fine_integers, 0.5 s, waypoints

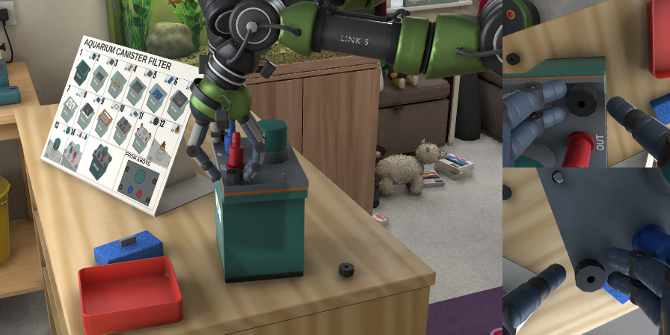R 716 -90 205, 5 11 -99, 4 99 11, 34, tips 0 -26 146, 12 24 147, -12 25 146. L 700 84 209, -11 -4 -99, 99 -3 -11, 34, tips 0 26 145, 12 -25 147, -12 -25 146. Base. Camera 666 1128 672, 0 -92 -40, -100 0 -2
71602,-8963,20462,655,30910,1689,3371,0,-2608,14552,1151,2413,14663,-1152,2532,14634,69973,8363,20875,-22168,-21464,1712,3424,0,2648,14528,1151,-2487,14655,-1152,-2486,14630,0,0,0

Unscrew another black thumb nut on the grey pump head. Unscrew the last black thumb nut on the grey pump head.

71919,-8876,20789,1063,30813,1744,3447,0,-2575,14561,1151,2527,14680,-1151,2585,14691,69880,8400,20753,-22487,-21178,1698,3433,0,2639,14532,1152,-2488,14650,-1151,-2529,14617,-9,6,6
